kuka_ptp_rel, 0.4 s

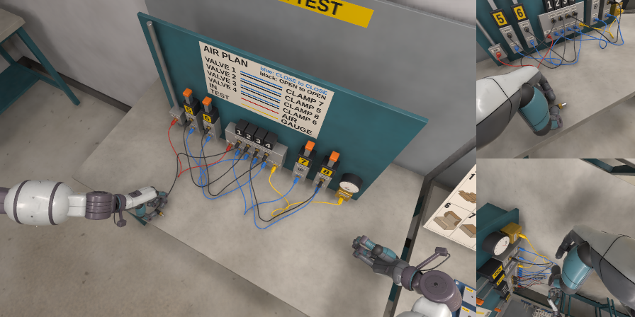R joints 92 60 -51 61 122 -87 98, 824 -478 975, 21 98 -4, 0 -4 -100, 8, tips 24 38 133, 26 78 135, 9 54 93. L joints 109 70 -100 127 43 -42 75, 630 196 810, -2 -31 -95, -99 12 -2, 8, tips 24 -38 133, 26 -79 135, 9 -54 93. Torso joints 379. Base. Camera 467 -288 1949, 40 25 -88, 48 -87 -3

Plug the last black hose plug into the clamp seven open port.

R: PTP_REL {A1 0.00, A2 -0.03, A3 0.00, A4 -0.09, A5 0.01, A6 -0.03, A7 -0.05}
R: GRIP(7.8)
L: PTP_REL {A1 -0.97, A2 -0.26, A3 0.01, A4 -0.43, A5 -1.13, A6 0.44, A7 0.49}
L: GRIP(7.7)
